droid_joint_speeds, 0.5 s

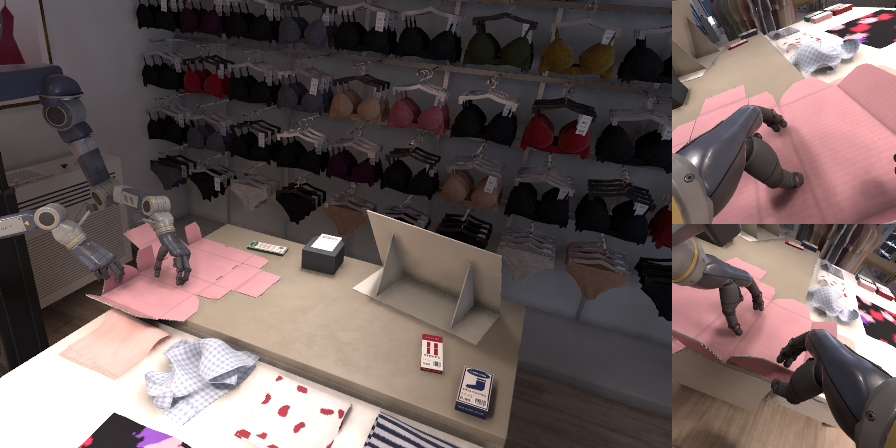R joints 25 20 -64 94 6 -64 47, 482 11 50, -1 31 -95, 100 4 0, 26, tips 15 26 124, 23 67 125, 7 67 125, -10 40 62, -21 39 57. L joints 27 23 -37 76 27 -51 13, 584 130 19, 6 -37 -93, -100 -3 -5, 78, tips 15 0 124, 24 -93 126, 6 -93 125, -10 -40 66, -22 -39 60. Torso joints 682. Base. Camera 1592 -785 820, -40 82 -41, 88 46 7

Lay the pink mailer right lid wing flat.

[0.04, -0.07, -0.02, 0.07, -0.05, -0.03, -0.02, 0.57, 0.000, -0.014, 0.000, 0.001, 0.017, 0.000, 0.000, 0.016, 0.000, 0.000, 0.000, 0.002, 0.000, 0.000, 0.002, 0.00, 0.00, 0.00, 0.00, 0.00, 0.00, 0.00, 0.20, -0.001, 0.000, 0.002, 0.000, 0.000, 0.000, 0.000, 0.000, 0.000, 0.000, 0.000, 0.000, 0.000, 0.000, 0.000, 0.000, 0.000, 0.000, 0.000]
